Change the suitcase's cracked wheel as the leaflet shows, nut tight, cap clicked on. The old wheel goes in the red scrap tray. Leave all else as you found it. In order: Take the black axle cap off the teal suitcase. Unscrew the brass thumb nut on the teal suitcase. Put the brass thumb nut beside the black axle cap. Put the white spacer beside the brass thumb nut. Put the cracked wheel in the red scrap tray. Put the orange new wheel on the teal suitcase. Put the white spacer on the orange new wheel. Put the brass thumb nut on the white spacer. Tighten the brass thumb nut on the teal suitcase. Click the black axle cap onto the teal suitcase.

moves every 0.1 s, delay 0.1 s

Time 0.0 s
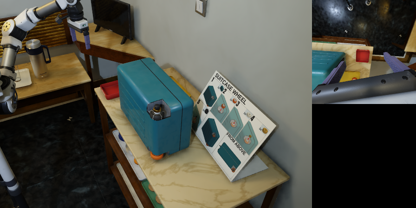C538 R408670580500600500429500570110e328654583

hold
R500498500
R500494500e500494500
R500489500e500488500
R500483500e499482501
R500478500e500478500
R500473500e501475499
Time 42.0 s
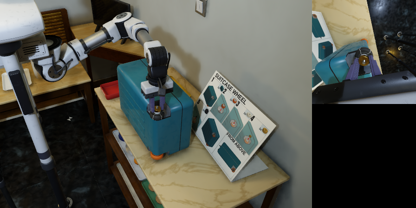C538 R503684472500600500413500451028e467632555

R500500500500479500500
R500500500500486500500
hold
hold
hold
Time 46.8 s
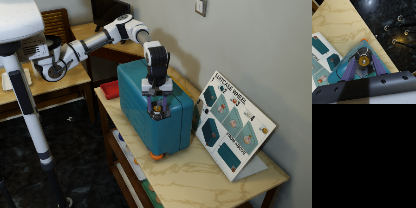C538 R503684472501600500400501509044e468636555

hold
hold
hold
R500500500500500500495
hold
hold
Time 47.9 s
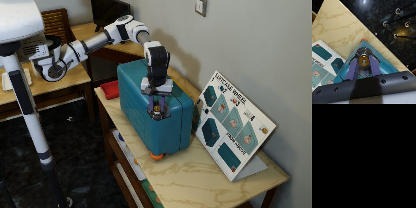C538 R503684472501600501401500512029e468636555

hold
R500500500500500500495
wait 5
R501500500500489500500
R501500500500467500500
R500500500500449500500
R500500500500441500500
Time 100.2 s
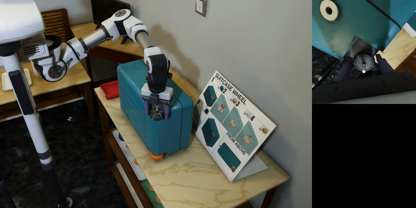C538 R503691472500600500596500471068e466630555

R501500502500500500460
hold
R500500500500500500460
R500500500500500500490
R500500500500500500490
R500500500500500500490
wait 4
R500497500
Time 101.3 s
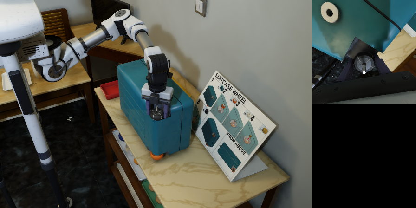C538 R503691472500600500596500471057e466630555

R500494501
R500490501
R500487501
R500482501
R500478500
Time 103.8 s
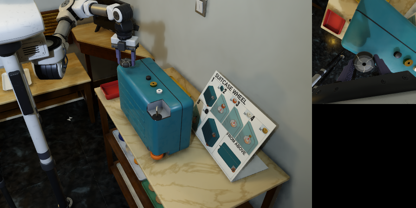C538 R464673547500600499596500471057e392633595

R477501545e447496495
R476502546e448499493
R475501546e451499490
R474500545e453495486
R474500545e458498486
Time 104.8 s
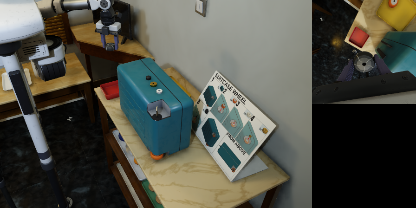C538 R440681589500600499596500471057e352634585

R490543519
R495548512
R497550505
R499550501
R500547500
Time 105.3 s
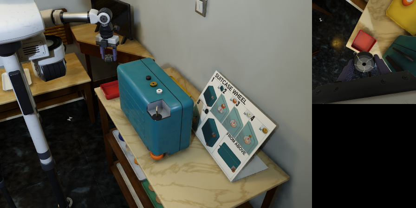C538 R438702593500600500596500471057e348646586

R501545500
R500542501
R499540501
R500537501
R500534501
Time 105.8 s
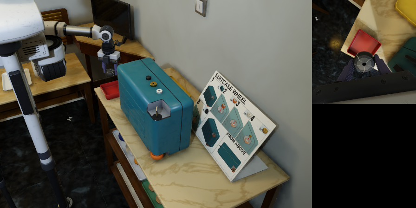C538 R438724594500600500596500471057e348656587

R500530501
R499525500e499517499
R500521500
R500518499
R501516500
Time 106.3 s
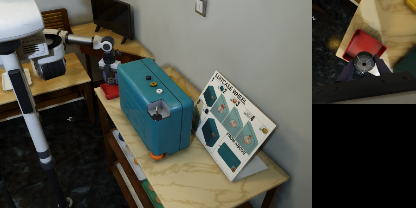C538 R438736594500600500596500471057e349663587

R501511501
R500508501
R499505500
hold
R500500500
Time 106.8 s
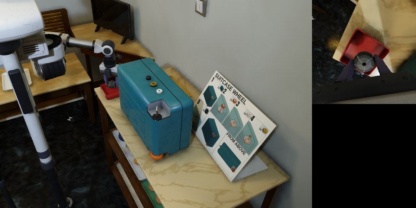C538 R438740594500600500596500471057e349665587

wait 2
R500501500
R500504500
R501508501
R501511501
R501513502
R500513502
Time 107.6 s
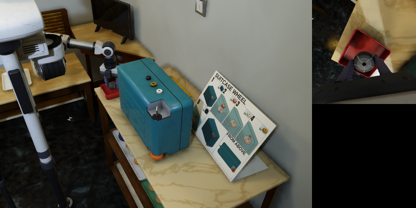C538 R438744594500600500596500471057e350667587

R500511501
R500510501
R500507501
R500504501
hold
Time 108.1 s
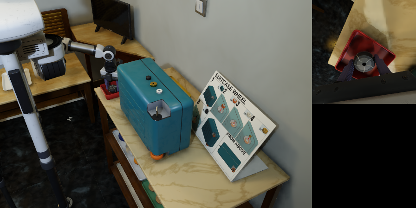C538 R438749595500600500596500471057e351669587

hold
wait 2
R501501500
R501502500
R500503500
R500503499
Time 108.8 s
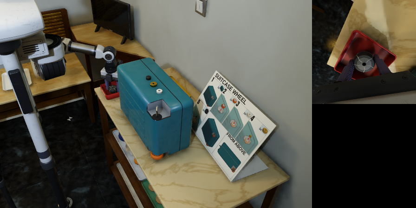C538 R438749595500600500596500471057e351670587

R499502499
R500502500
R500502501
R501503500
R501503499
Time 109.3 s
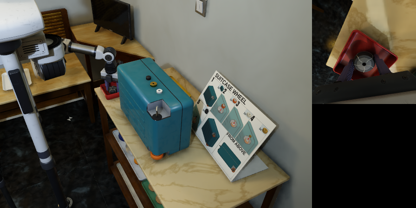C538 R438751595500600500596500471057e351670587

R501503499
R500502500
R500502501
R500500500
hold
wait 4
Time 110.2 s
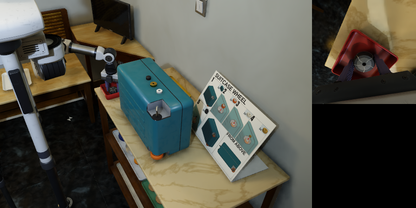C538 R439751595500600500596500471057e351671587

R500500501500500500521
hold
hold
hold
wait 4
R500497500
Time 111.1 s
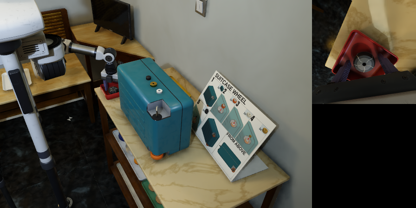C538 R439751595500600500596500471078e351671587

R500494500
R499488499
R499484498
R499478499
R501473500
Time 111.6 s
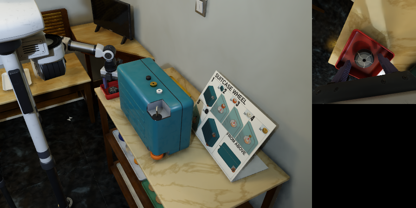C538 R438745595500600500596500471078e350667587

R503466501
R508463503
R520469508
R531480513
R540491518
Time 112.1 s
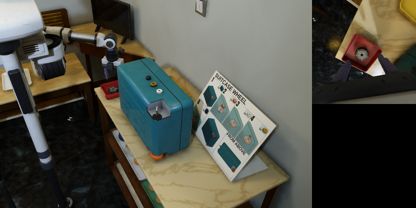C538 R445730598500600500596500471078e356659591

R542496520
R543498520
R543498518e543504511
R543498518e542505508
R543499517
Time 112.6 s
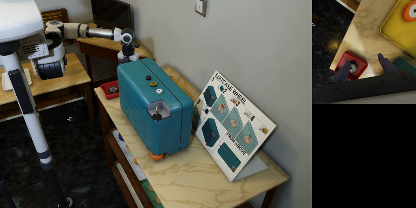C538 R467729607500600499596500471078e377661597

R543500516
R544504514
R546504512
R545504509
R545504504
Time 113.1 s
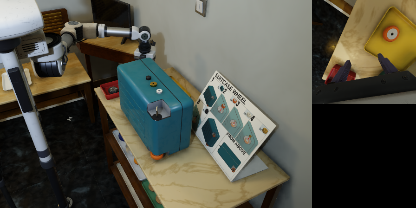C538 R489729614500600499596500471078e400661598

R545504501
R543505500
R539506500
R534508500
R530510500
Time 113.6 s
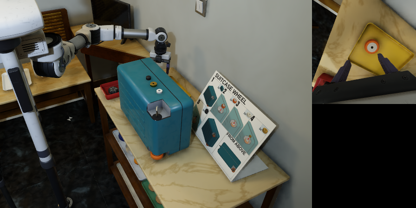C538 R509732615500600499596500471078e422663594

R520514500
R510518500
R502518500
R500514500
R499509500
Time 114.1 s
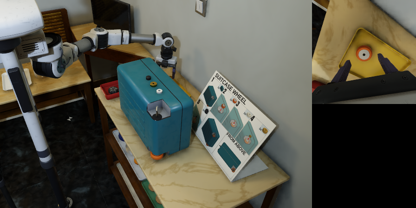C538 R514740615500600500596500471078e428667591

R499505500
hold
R500501501
hold
R500500500
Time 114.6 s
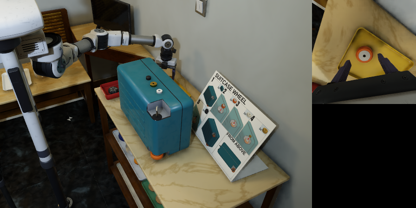C538 R514741615500600500596500471078e428668591

hold
R500501500500500500492
R501503500
R501507500
R501511501
R501514501
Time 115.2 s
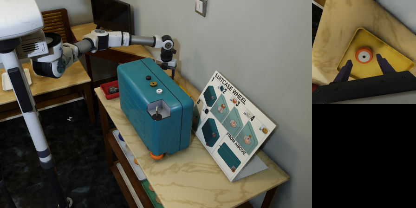C538 R514744615500600500596500471070e429669590

R501516501
R501515500
R501514499
R501510499
R500507500
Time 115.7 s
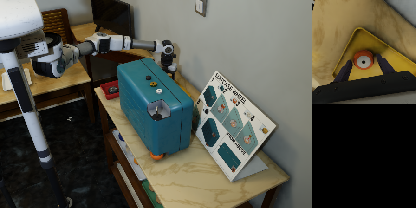C538 R515751615500600500596500471070e431672589

hold
hold
hold
R500500500500500500460
R500500500500500500460
R500500500500500500460
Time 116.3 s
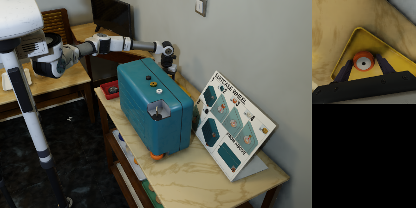C538 R515751615500600500596500471061e431673589

R500500500500500500460
R500500500500500500490
R500500500500500500490
R500500500500500500490
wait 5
R500497500e498502502
R500494500
R500489500
R501482500
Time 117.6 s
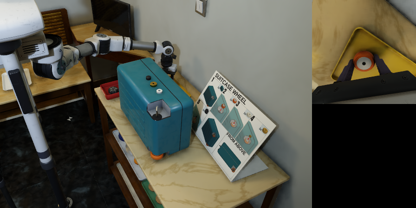C538 R515749615500600500596500471057e430673590

R500477499
R499471500
R498465501
R498461500
R500456500
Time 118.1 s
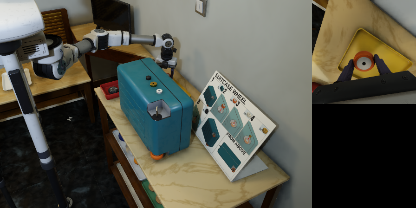C538 R514734615500600500596500471057e427665592

R502451500
R501447500
R500446500
R500446501
R501446503
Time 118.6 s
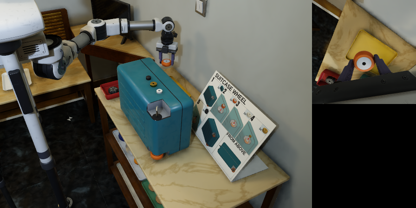C538 R515708615500600500596500471057e427652592

R501446501
R499445498
R497446493
R497448488
R497456478
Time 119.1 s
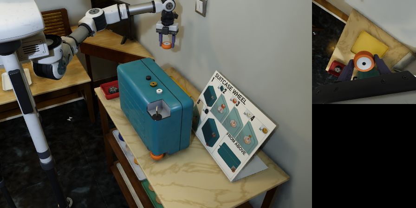C538 R514684614500600500596500471057e428638590

R497464468
R496475459
R496482452e493491500
R496491448e495497501
R497496447
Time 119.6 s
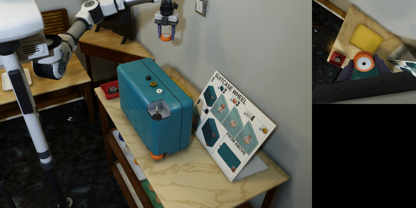C538 R513670595500600500596500471057e425632589

R496500447
R496501446
R495501445
R495501443
R493501444
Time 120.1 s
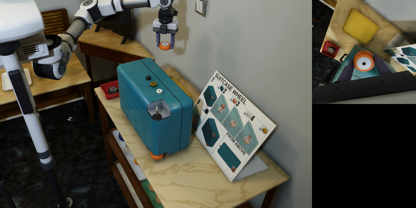C538 R511669568500600500596500471057e425630589

R492501445
R493501446
R495501446
R495501447
R495500447e521496487
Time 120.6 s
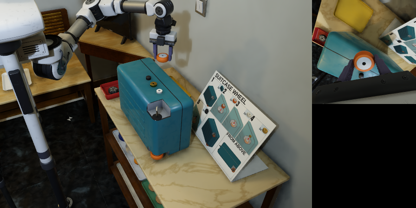C538 R508670541500600500596500471057e432626584

R495500447
R496500448
R495500448
R495499446
R495499446
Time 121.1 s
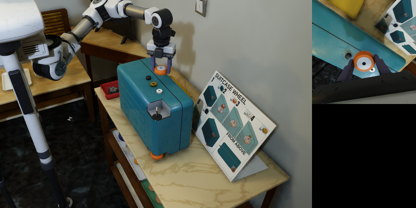C538 R506670515500600500596500471057e443623576

R495500447
R496501450e527498474
R496501452e531511475
R496500456e529512476
R496500460e523505476
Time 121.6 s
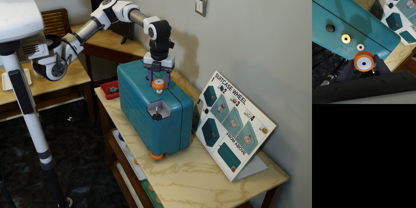C538 R504670489500600500596500471057e457624563

R497499465
R497501468
R497506476
R498512483
R499514492
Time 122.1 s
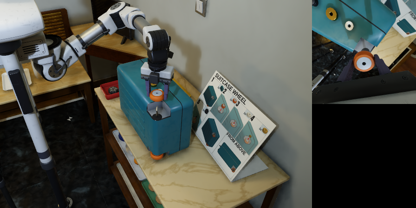C538 R503672473500600500596500471057e464623554

R500513497
R500509500
R500505500
hold
hold
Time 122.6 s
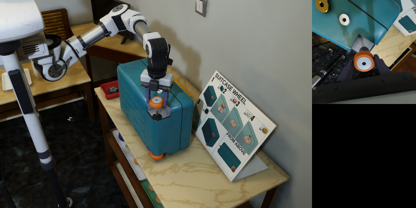C538 R502676472500600500596500471057e465624554

hold
R501500501
R501501501
R501502501
R501502500
R501502500
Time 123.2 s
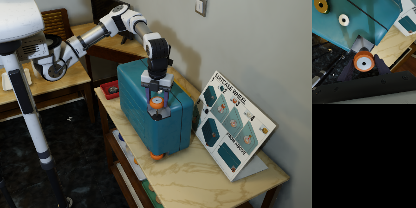C538 R503677472500600500596500471057e465625554

R501502499
R500503500
hold
R499502501
R500503500
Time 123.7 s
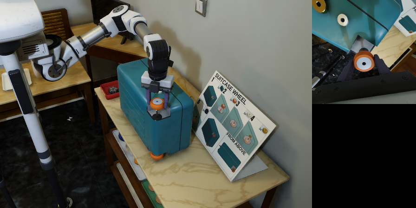C538 R503678472500600500596500471057e465625554

R500504500
R500504500
R500504500
R500503500
R500504500
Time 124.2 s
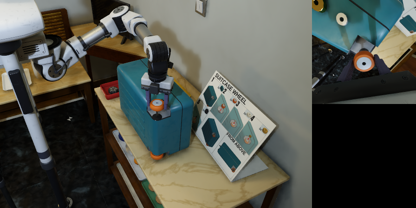C538 R503680472500600500596500471057e465626554

R500505501
R500506501
R501506501
R501507501
R501507501
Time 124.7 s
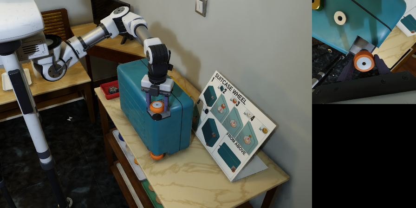C538 R503683472500600499596500471057e465627555

R501507501
R500507500
R500500500
hold
hold
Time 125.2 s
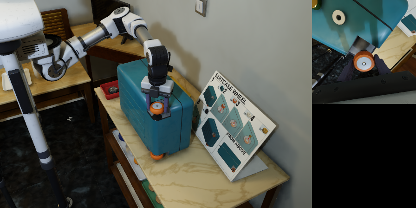C538 R503684472500600500596500471057e465627555

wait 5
R500500499
R500501499
hold
R500502500
R500503500
R500504500
R500500500
hold
hold
hold
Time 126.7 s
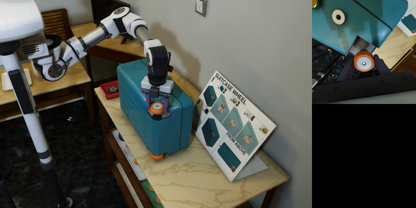C538 R503684472500600500596500471057e465627555

hold
hold
R499500500
R498500499
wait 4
R499500500
R499501500
hold
R499502500
R499503500
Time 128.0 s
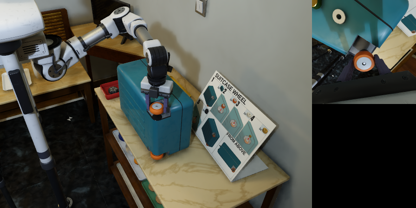C538 R503684472501600500596499471057e465627555

R499504500
R499504500
R499504500
R499505500
R499506501
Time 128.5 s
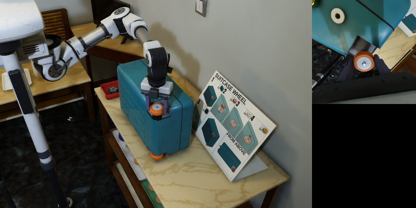C538 R503685472500600500596499471057e466628555

R500507501
R500507501
R499506500
R499505500
R500505500
